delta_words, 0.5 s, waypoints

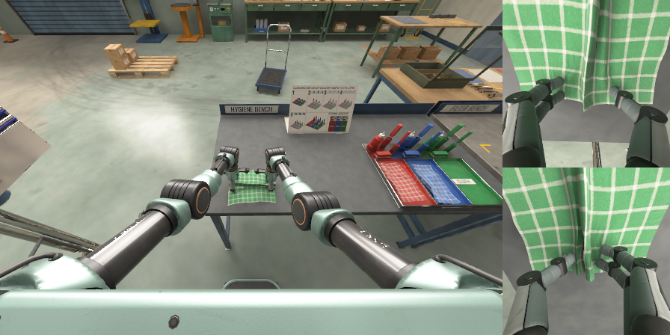R 97 758 472, -1 100 1, 2 -1 100, 34, tips 0 -26 145, 12 28 147, -12 22 146. L -90 758 478, 1 100 1, -1 1 -100, 66, tips 0 44 145, 12 -40 146, -12 -40 146. Base. Head 0 52. Camera 775, 0 79 61, 100 0 0

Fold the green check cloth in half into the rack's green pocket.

R down 4 near 1 tipnear 1 open 42t500481501i500520500m500530499 L left 1 down 2 near 1 tipaway 0 open 6t500498500i500496500m500489500 B501500500 E500501
